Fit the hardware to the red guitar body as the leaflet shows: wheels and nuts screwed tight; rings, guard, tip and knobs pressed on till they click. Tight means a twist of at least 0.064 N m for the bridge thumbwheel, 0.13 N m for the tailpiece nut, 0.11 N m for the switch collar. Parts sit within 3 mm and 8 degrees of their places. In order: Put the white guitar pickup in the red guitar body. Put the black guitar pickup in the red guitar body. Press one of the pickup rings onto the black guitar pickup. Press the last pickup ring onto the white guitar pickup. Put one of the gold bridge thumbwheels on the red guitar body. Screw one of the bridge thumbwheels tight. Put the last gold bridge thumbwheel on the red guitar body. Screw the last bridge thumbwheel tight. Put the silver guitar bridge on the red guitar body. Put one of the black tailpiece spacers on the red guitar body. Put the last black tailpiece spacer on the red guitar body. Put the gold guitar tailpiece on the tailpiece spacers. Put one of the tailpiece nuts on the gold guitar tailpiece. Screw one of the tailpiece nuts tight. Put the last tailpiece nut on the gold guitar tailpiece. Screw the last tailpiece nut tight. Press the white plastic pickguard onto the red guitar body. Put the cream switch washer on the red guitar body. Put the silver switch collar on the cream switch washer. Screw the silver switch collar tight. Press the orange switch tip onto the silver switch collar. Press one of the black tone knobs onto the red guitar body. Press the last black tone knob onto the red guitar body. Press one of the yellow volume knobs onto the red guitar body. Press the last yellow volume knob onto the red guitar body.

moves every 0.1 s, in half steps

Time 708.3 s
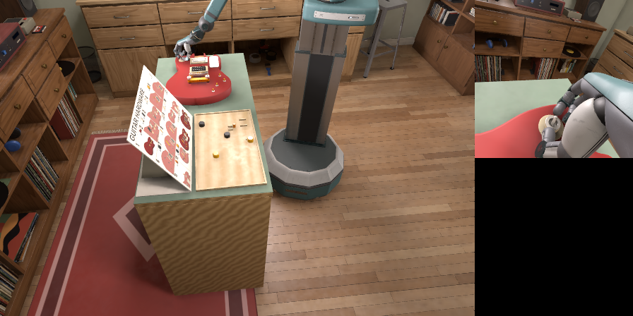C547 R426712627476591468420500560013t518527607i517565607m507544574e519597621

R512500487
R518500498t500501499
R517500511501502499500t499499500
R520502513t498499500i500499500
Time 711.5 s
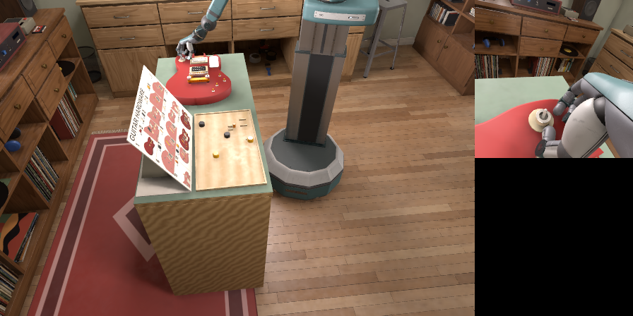C547 R428711631475592468421500562012t518528607i518565607m507544574e519596623

R488502486500498500500i500500501
R488500475501496501500
R485502475501496501500
R498500482501496501500t503501500
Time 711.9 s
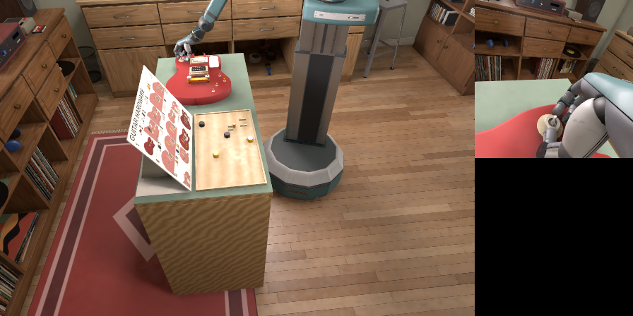C547 R426712627476592468420500560013t516527607i518565608m507544574e519597621

R514498485
R518498498500500500500
R517500511500502500500
R520502513500504500500t499500500i500498499
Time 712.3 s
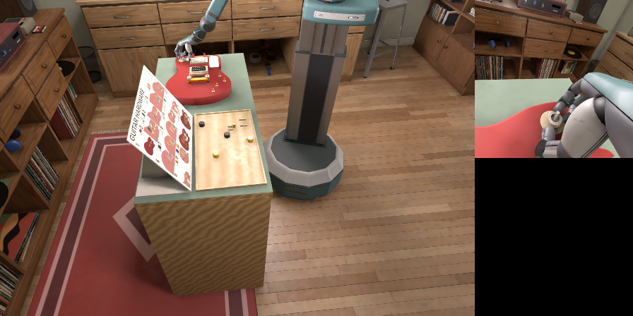C547 R428711627476592468419500559013t518528607i517568609m507544574e519595621

R522500512
R509500511
R493502513500502500500i501497498
R491502510
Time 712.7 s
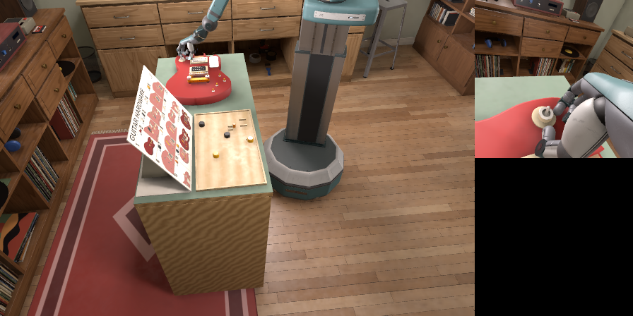C547 R430711629475592468421500561012t518528607i517566608m507544574e519594623

Ri500500499
R499500501500500500500i500501501
hold
Rt499501499
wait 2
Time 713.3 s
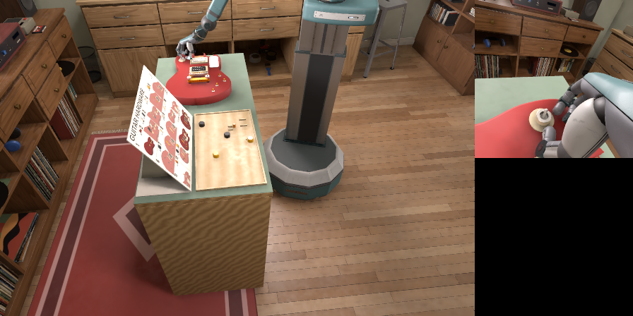C547 R429711630476592468421500561012t517528606i518566608m507544574e519595623

R489502509
R479502514500502500500
R484502499500500500500
R492500479500496500500
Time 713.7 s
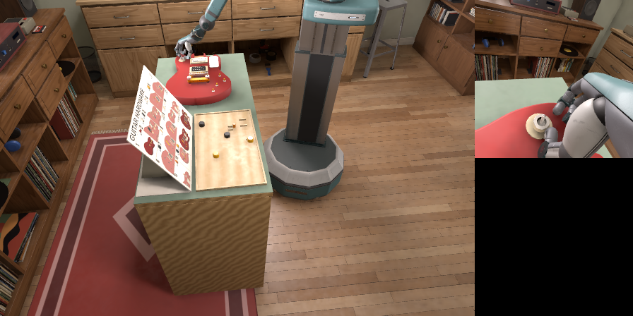C547 R427712631476592468421500561011t514529605i518566608m507544574e519597623

R488500472
R486502474501496501500t505499502
R496504478500496503500t506498502
R511502485t505499501
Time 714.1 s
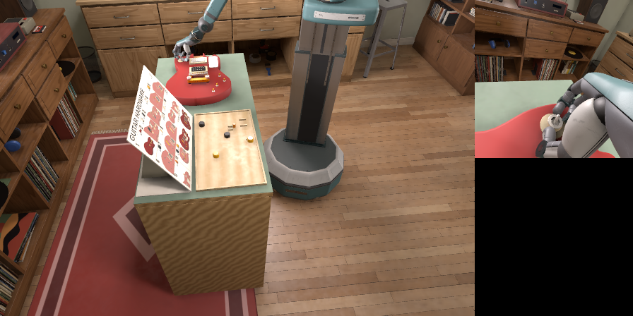C547 R426712626476592468419500559012t518528607i518566608m507544574e519597621

R520500499500500500500
R519498512500502500500t501500500
R520500513t499500500i500497499
R519502512500502500500t498500499
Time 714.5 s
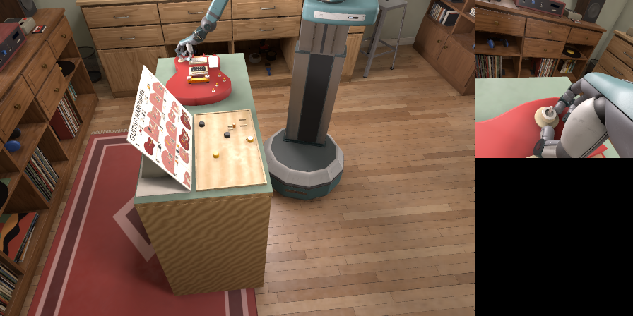C547 R429712627476592468420500560013t519528607i517568609m507544574e519594621

R497502521500504500500t498500499i500496498
R477502528t497500500
R476502511t497500500i500499500
R490502488500498500500i500501501
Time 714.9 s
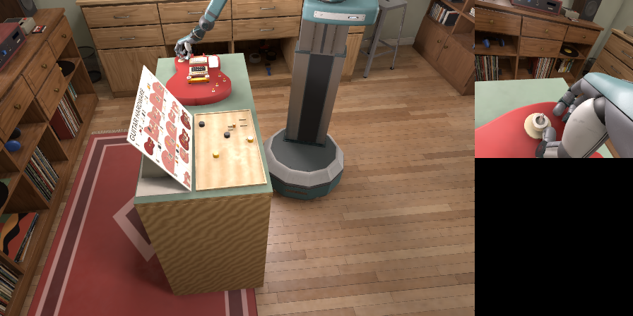C547 R426712631476592468421500561011t516528606i518565607m507544574e519597623

R493500475500496500500
R488502475i500501500
R496502478501496501500t503499501
R512500484
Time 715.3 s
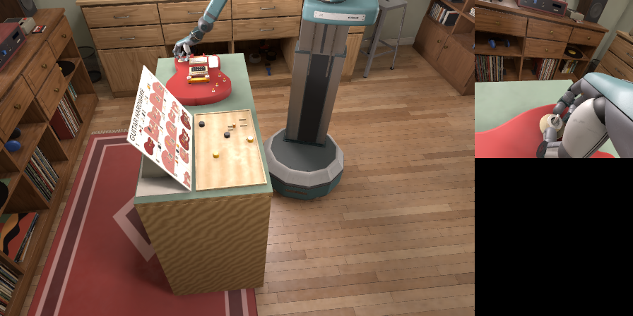C547 R426712626477592468419500559012t516528606i518566608m507544574e519597621

R520500499500500500500t502500500
R517500511500502500500
R520502513500504500500
R520502513i500497499
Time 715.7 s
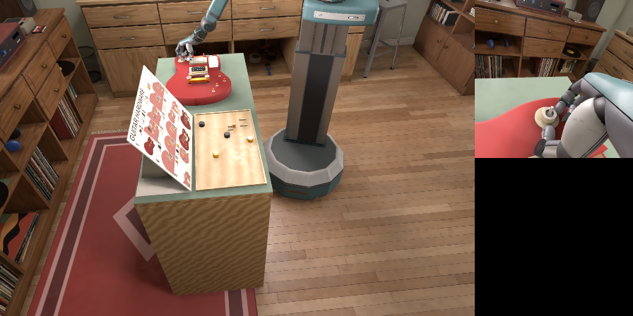C547 R429712627476592468420500560013t519528606i517568608m507544574e519595621

R499502521500504500500
R477502528t497499500
R476502511t497499501
R488502486500498500500i500501500
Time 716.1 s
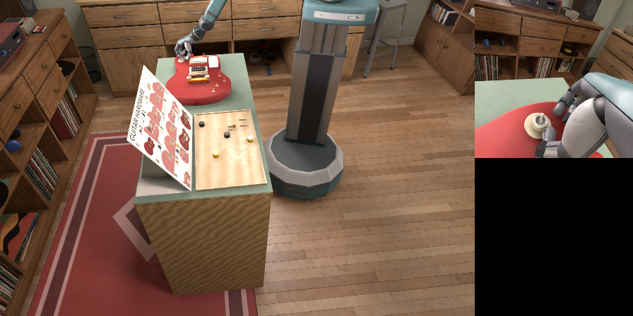C547 R426712631476592468421501561012t516528606i517565607m507544574e519597623

R492500476501496501500
R488502475501496501500
R498502479501496501500
R514500485t503500500
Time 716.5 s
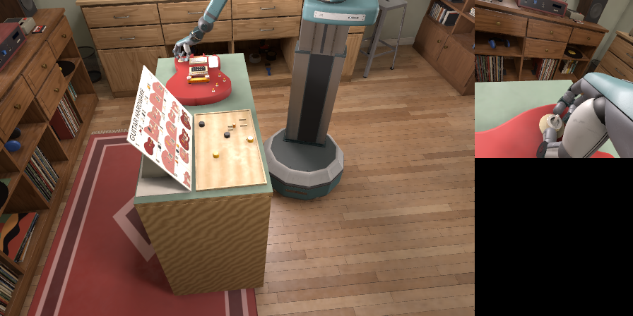C547 R426712626477592468419500559012t516528607i517566607m507544574e519597621

R518500498500500500500
R517500511500502500500i500499500
R520502513500504500500
R520502513t499500500
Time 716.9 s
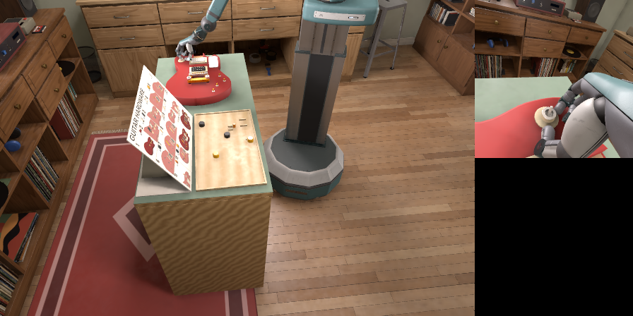C547 R429712627476592468420500560013t519528607i517568608m507544574e519595621

R497502521500504500500i501497499
R476502529i500498500
R476502511t497499500
R489502485500498500500i500501500
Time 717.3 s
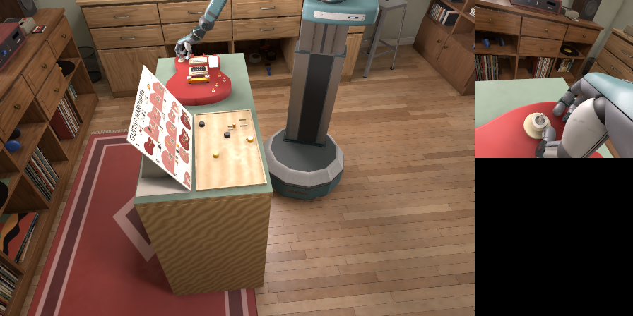C547 R426712631476592468421501561011t516528606i517565608m507544574e519597623

R492500473501496501500t499500500
R489500474501496501500
R498504476501496501500t505498501
R509504481t505499500
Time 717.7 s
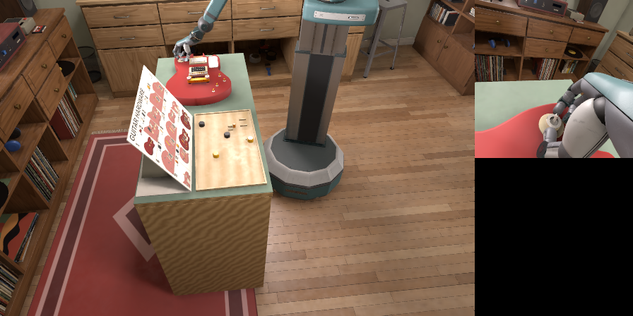C547 R426712626477592468419500559012t517528606i518566608m507544574e519597621

R520500499
R519498512500502500500
R522500515500504500500t500500501i500497500
R519502512t499500501i500497499
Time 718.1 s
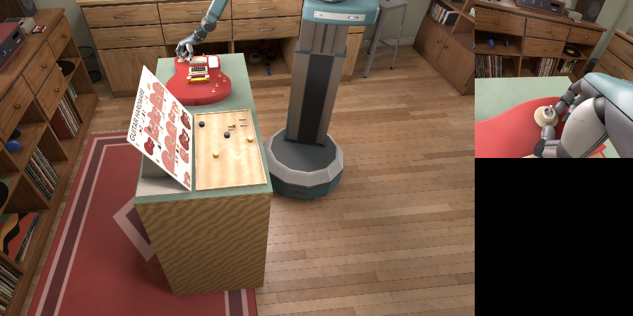C547 R430712627476592468420500560012t520528606i517568608m507544574e519594621

R497502521500504500500i500496499
R476502529t497499500i500498499
R476502511t496499500i500500501
R488502486501496501500i500501500
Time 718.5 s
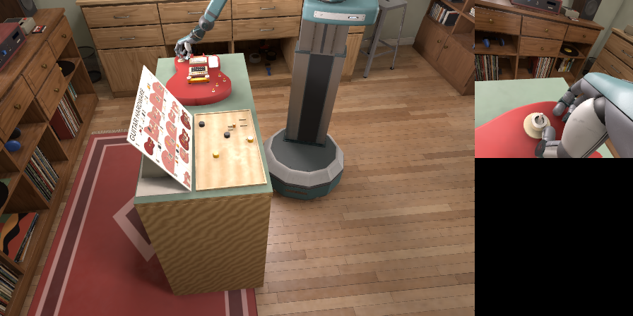C547 R426712631476592468421501561011t517528606i517565608m507544574e519597623

R493500475
R491500475501496501500
R498502476
R511504483501498501500t505499501
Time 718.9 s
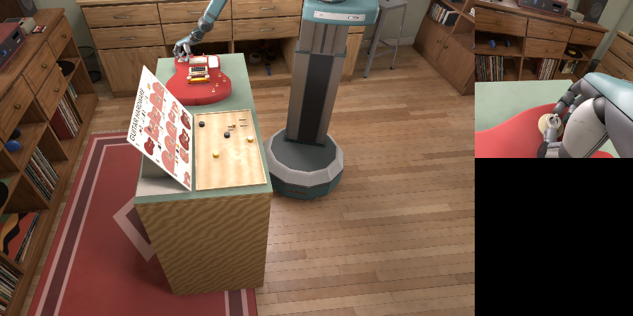C547 R426712626477592468419500559012t516528606i518566608m507544574e519597621

R518500498500500500500
R518498513500502500500
R512502522500504500500
R508502524500504500500i500497500
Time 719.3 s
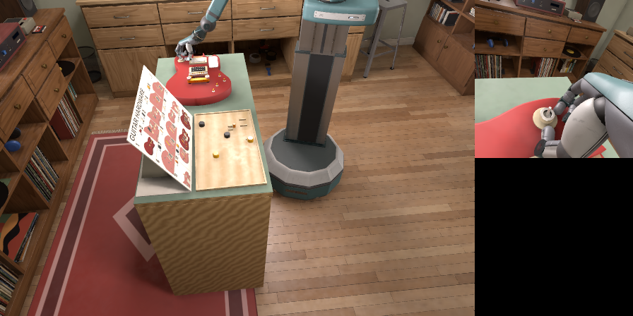C547 R429712628476592468420500560013t519528607i517566608m507544574e519595622

Rt499500500i500499500
R502502507t498500499
hold
Rt498501499
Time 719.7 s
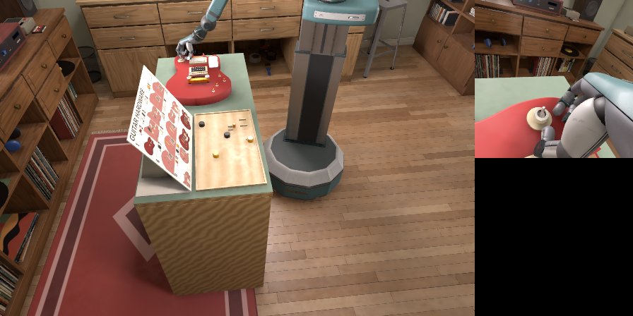C547 R429712630476592468421500561012t519527606i517566608m507544574e519595623

R499502501t498501500
R485500505t497501500
R475500507
R480500495
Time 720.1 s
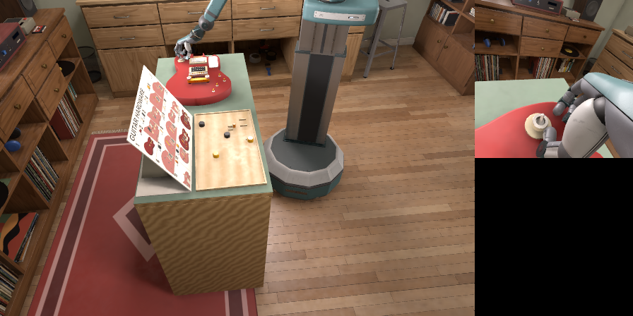C547 R426712631476592468421501561012t515528606i517566608m507544574e519597623

R492500482499498501500
R492498476500496503500t502500500
R491500475t505499501
R499502477500496500500
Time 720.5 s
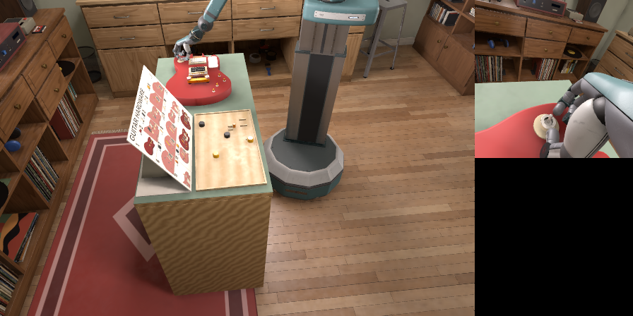C547 R425711626476592468419500559011t515528606i517566608m507544574e519597621

R508502483t507499501
R514500499500500500500
R515498511t501500500
R515500511500502500500t499500500
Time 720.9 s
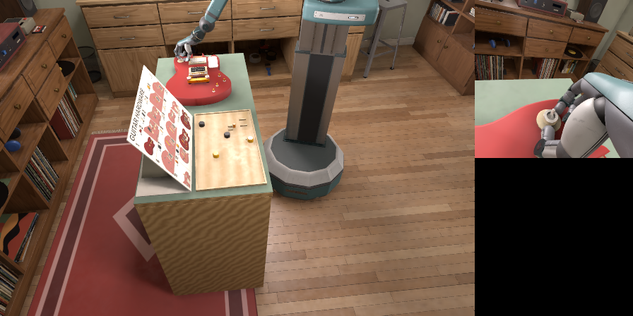C547 R428712626477592468419500559012t519528607i517567608m507544574e519596621

R510500509t498500500
R495500520500504500500
R480500528
R481500512
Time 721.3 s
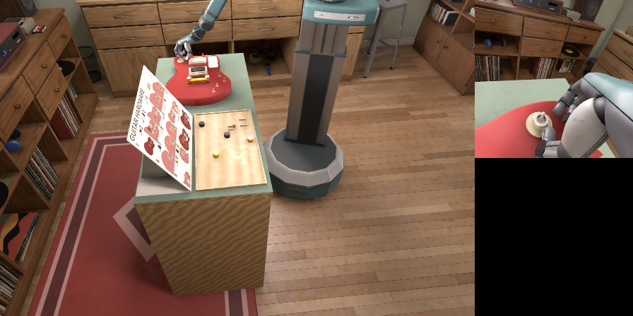C547 R426712630476592468421500561012t517528607i517566608m507544574e519597622

R491500489500498500500
R493498478501496501500
R493500478
R499500483500498500500t503501500
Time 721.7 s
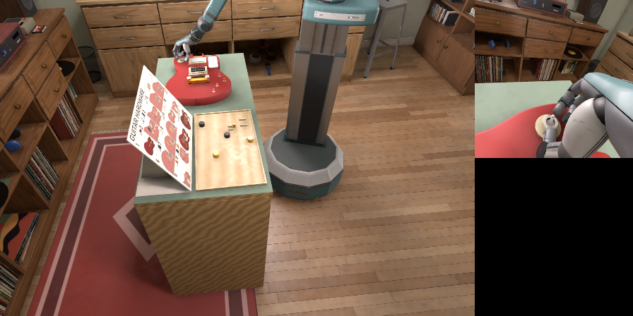C547 R425712626477592468419500559013t516527607i517566608m507544574e519597621

R509500487500498500500
R515500498500500500500
R514500505
R513500509500502500500
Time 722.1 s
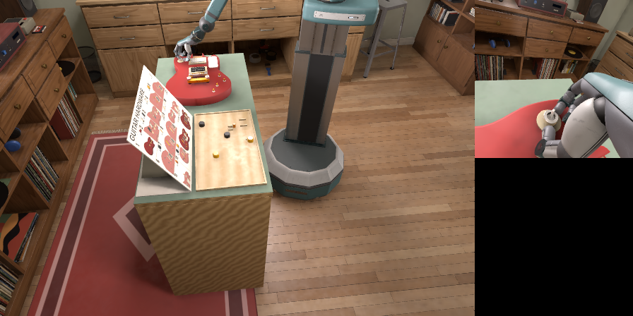C547 R427712626477592468419500559012t518529606i517567608m507544574e519596621

R512500511500502500500
R496500519500504500500t499499500
R480500525
R481502512t499499500
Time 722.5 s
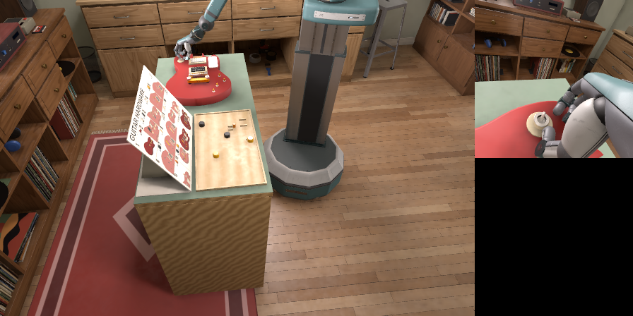C547 R426712630476592468421500561012t517527607i517566608m507544574e519597622

R493500490500498500500t499500500
R493498478
R491500478501496501500t502500500
R499500483
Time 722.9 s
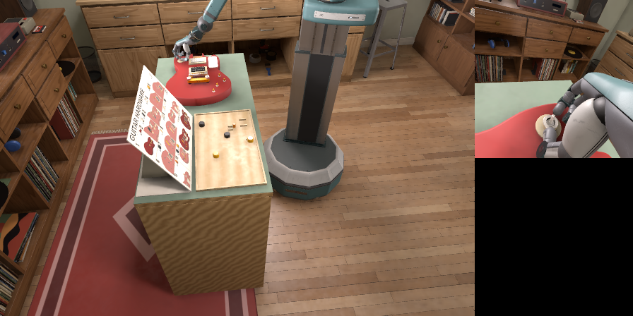C547 R425712626477592468419500559012t516528606i517566608m507544574e519598621

R511500488t502501500
R514498497
R512498505500502500500
R513500509
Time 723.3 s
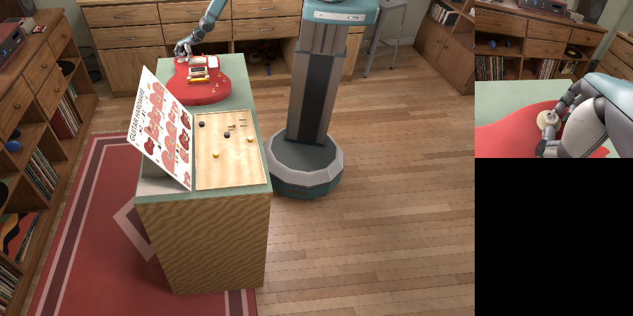C547 R427711626476592468419500559012t518529607i517567608m507544574e519596621

R513502509500502500500
R496502519500504500500t499499500
R480500528
R481500512
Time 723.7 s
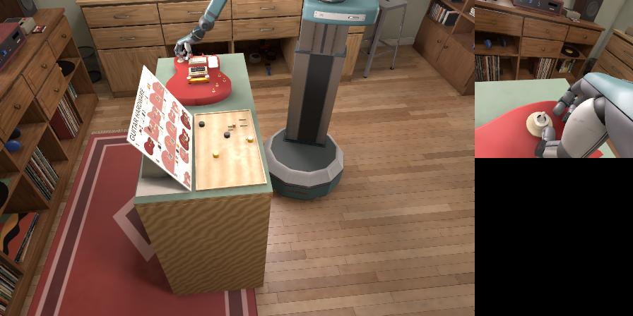C547 R426712630476592468421500561012t517527607i517566608m507544574e519597622

R491500489500498500500t499500500
R493498478
R492500479501496501500
R498500485t503500500
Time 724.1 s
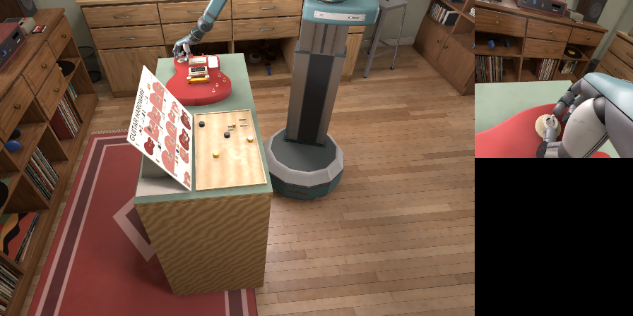C547 R425712626476592468419500559012t516528607i517566608m507544574e519597621

R509500487500498500500
R515498495
R514498505500502500500
R515502511
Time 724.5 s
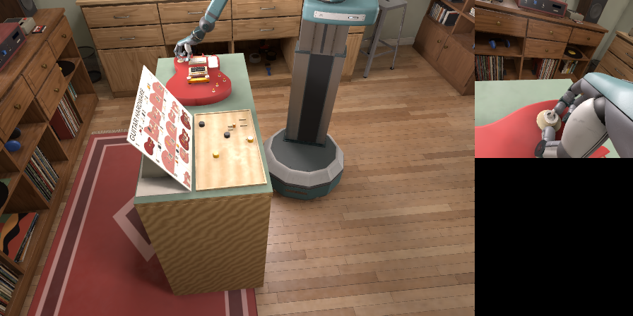C547 R427711626476592468419500559013t518528607i517567608m507544574e519596621

R513502509500502500500t499500500
R502500510
R491500513500502500500t499500500
R489500512
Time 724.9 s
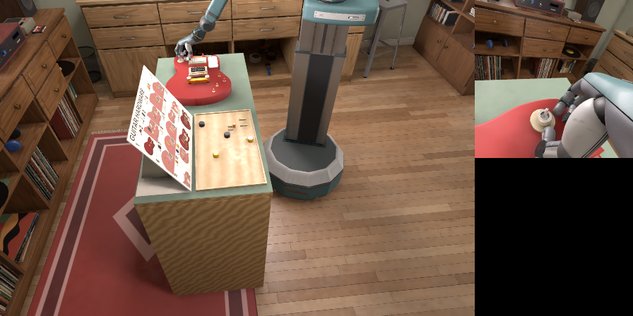C547 R427711628476592468420500560013t518527607i517566608m507544574e519596622

Rt499501500
hold
hold
R490502505
R482504508
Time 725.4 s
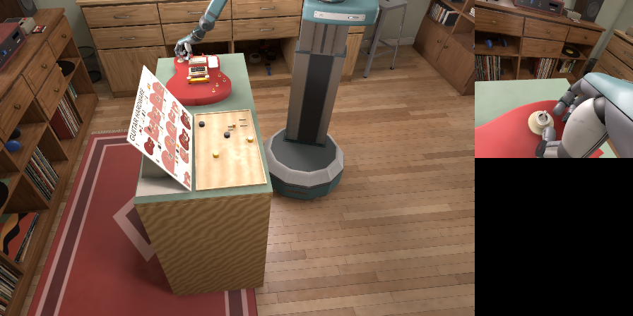C547 R426711629476592468420500560012t517528607i517566608m507544574e519596622

R486504498t500501499
R492502485500498500500
R489502479500496500500
R488504478
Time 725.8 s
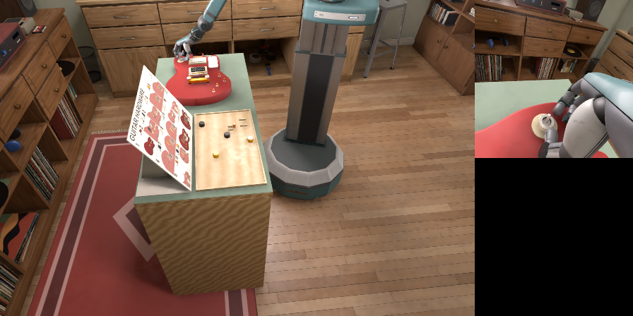C547 R425712627477592468420501559012t515528606i517566608m507544574e519598621

R495500482500498503500t504501499
R508500488
R513500498t502501500
R514500505t500500501
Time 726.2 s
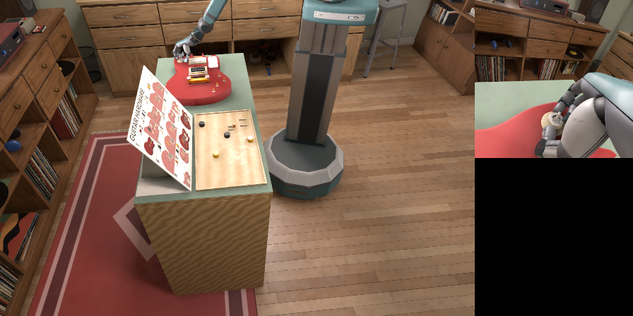C547 R426712625476592467419500559011t518529606i517566608m507544574e519597620

R513498509500502500500
R512500511t499499500
R498500520500502500500
R481502526500504500500t498499500
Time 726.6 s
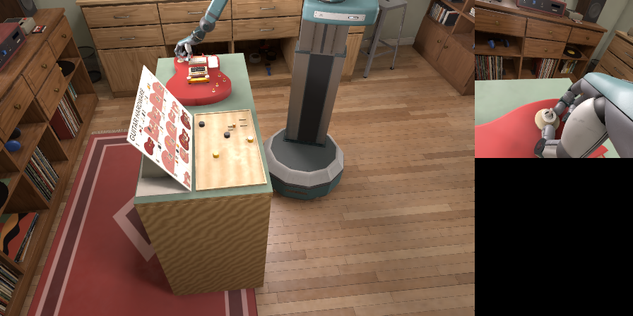C547 R427712627476592468420500560012t519528606i517566608m507544574e519596621

R481502512500502500500
R490500491500498500500
R489502479501496501500
R488502481
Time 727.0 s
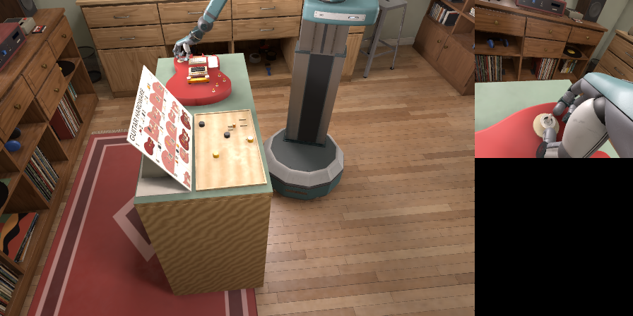C547 R425712627476592468420500559012t516527606i517566608m507544574e519598621

R496500483500498500500t501501500
R509500487500498500500t501501500
R514500497t501501500
R514500505500502500500
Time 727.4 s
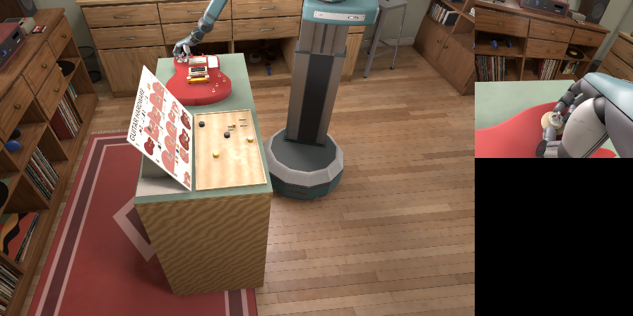C547 R426712625477592468419500558012t517528606i517567608m507544574e519597620

R513500509
R513500509500502500500
R498500520500502500500t498499500
R481502526500504500500t498498500
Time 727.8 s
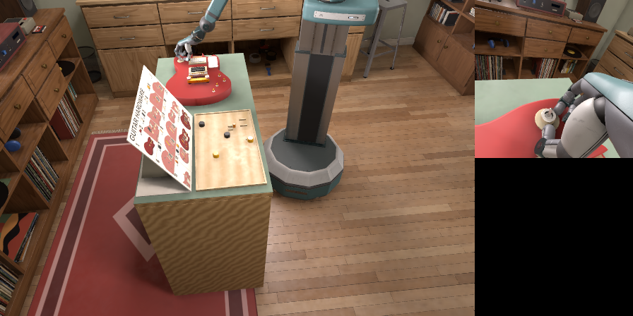C547 R427712627476592468420500560011t519529606i517566608m507544574e519596621

R482502511500500500500
R491500489t499500500
R489502479501496501500
R488502481t501501500
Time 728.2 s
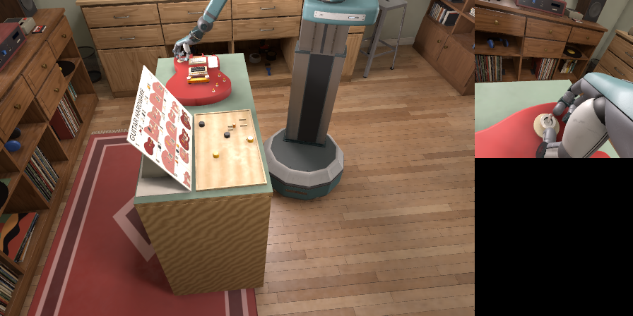C547 R425712627477592468419500559013t516527606i517566608m507544574e519598621

R499500483500498500500
R511500485
R514500497t501501500
R513500507t501501500
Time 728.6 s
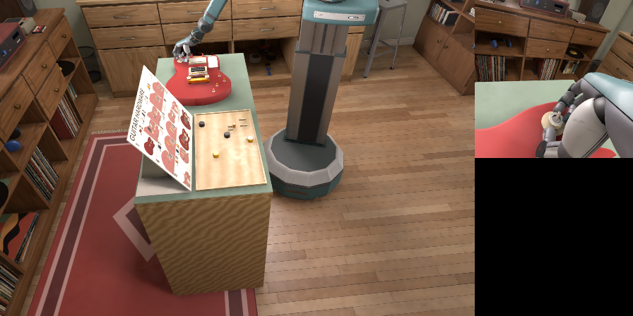C547 R426712625477592467419500558012t517528607i517566608m507544574e519597620

R515500511500502500500
R513500509
R496502519500502500500
R480502525500504500500t498499500i500498499
